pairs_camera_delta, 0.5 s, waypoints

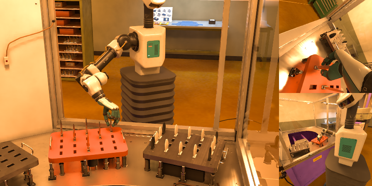R -145 156 1707, -3 100 6, 99 4 -11, 11, tips 15 33 125, 24 58 126, 7 59 125, -10 40 66, -21 39 59. Base. Camera 879, 0 -94 -35

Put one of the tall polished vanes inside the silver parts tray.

position x=+0 y=+8 z=+2 rotation rx=-0.1 ry=+0.0 rz=+0.1 grip=-11 thumb thumb_x=+1 thumb_y=+8 thumb_z=-2 index index_x=+0 index_y=-7 index_z=-1 middle middle_x=+0 middle_y=-5 middle_z=-1 ring ring_x=+0 ring_y=+0 ring_z=+0 little little_x=+0 little_y=+0 little_z=+0 | base forward=+0 left=+0 turn_left=+0.0
